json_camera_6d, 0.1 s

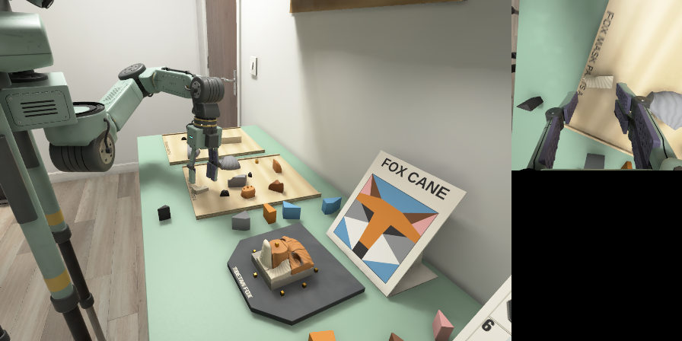R -158 15 839, -12 92 36, 74 -16 65, 54. Base. Camera 1311, 2 -89 -45
{"arm": {"position": [-0.158, 0.015, 0.839], "rotation": [-0.660, -0.348, 0.666, 0.742, -0.158, 0.652], "gripper": 0.054}, "base": [0.000, 0.000, 0.000]}

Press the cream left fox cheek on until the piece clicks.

{"arm": {"position": [-0.157, 0.025, 0.845], "rotation": [-0.659, -0.348, 0.666, 0.742, -0.158, 0.652], "gripper": 0.054}, "base": [0.000, 0.000, 0.000]}
